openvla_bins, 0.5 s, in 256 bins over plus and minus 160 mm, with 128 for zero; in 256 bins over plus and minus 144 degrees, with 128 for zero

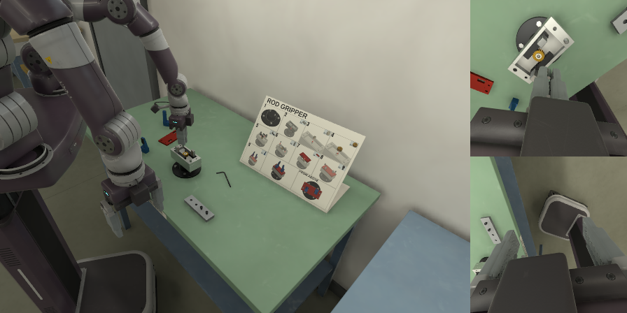R -216 134 655, -4 78 62, -69 43 -58, 94. L -199 -61 1110, -3 79 61, -23 59 -78, 6. Base. Camera 1602, 3 -79 -62

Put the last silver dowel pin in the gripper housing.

128 128 128 128 128 128 255 110 118 185 128 121 122 1 128 128 128
